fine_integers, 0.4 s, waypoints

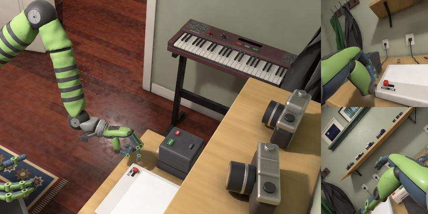R 603 15 310, 59 81 -4, 78 -55 30, 118, tips 15 -28 141, 23 110 144, 6 110 144. L 728 374 69, 71 -7 -70, -64 -48 -60, 0, tips 22 -48 91, 15 -42 144, 7 -34 81. Camera 1148 -361 1117, -31 66 -68, 87 49 7
60266,1549,30979,-16260,-11696,-18244,11810,1507,-2774,14082,2315,11015,14384,617,11042,14375,72784,37384,6855,-22357,13739,-9795,0,2202,-4754,9147,1550,-4179,14372,682,-3375,8083

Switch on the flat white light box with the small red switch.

60243,1547,30999,-16246,-11700,-18259,11810,1507,-2774,14082,2316,11015,14384,617,11042,14376,73639,36399,4856,-22344,13736,-9806,0,2185,-4709,9152,1527,-4200,14391,693,-3357,8141
